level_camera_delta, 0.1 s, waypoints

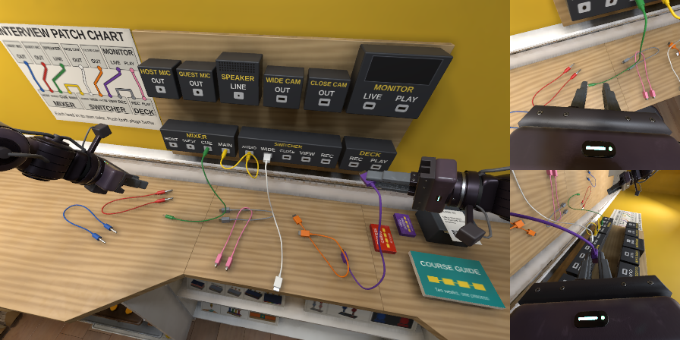R 246 332 315, -83 30 47, -37 -92 -8, 11. L -313 433 401, 30 82 48, 85 0 -53, 28. Base. Head -2 44. Camera 660, 0 70 72, 100 0 0

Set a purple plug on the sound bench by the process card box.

R523527505503504479489 L500500500500500500500 E500502
